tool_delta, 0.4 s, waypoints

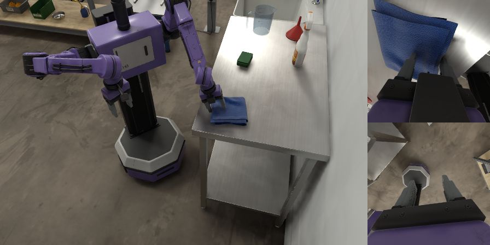R -289 829 776, 0 100 0, -72 0 -70, 62. L 103 1026 944, 31 95 -1, -95 31 5, 60. Camera 1951, -4 77 64, 100 5 0

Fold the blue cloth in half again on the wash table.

R501500500500500500500 L500479489517501500500
